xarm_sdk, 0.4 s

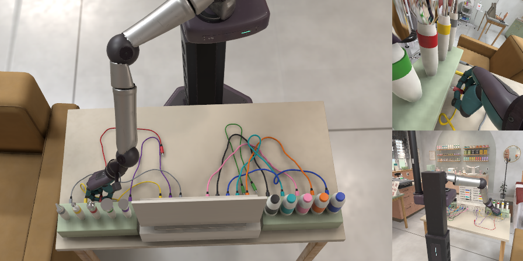R 493 -507 828, 36 -8 -93, -22 -97 0, 0, tips 18 35 105, 19 56 107, 7 45 63, -10 43 56, -22 41 51. Base. Camera 1149 -285 2581, -44 8 -90, 22 98 -1
arm.set_servo_cartesian([493.1, -506.5, 828.5, -179.8, -21.7, -13.0])
arm.set_gripper_position(0)
arm.move_thumb(17.9, 35.5, 105.5)
arm.move_index(18.9, 55.6, 107.4)
arm.move_middle(6.7, 44.7, 63.2)
arm.move_ring(-10.1, 43.3, 55.8)
arm.move_little(-21.6, 41.3, 51.1)
base.move(0.0, 0.0, 0.0)

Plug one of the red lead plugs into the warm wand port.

arm.set_servo_cartesian([500.4, -508.0, 830.4, -179.9, -21.8, -12.8])
arm.move_thumb(21.1, 51.4, 95.5)
arm.move_index(22.1, 39.6, 96.5)
arm.move_middle(6.8, 44.4, 63.6)
arm.move_ring(-10.2, 43.6, 55.5)
arm.move_little(-20.9, 41.3, 51.3)
base.move(0.0, 0.1, 0.0)
